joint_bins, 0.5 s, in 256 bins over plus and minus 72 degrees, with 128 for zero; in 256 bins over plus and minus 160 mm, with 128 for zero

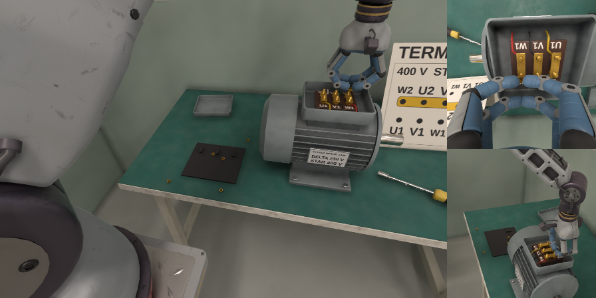R joints 33 44 82 0 54 -123, 805 -356 235, 0 0 -100, 0 100 0, 4, tips 18 -10 130, 18 10 131, -18 7 129, -18 -6 129. Torso joints 455. Base. Camera 225 -214 535, 70 23 -68, 25 -96 -7

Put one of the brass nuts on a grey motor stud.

128 128 129 128 128 128 0 128 128 129 128 127 127 128 128 128 128 128 128 128 128 128 128
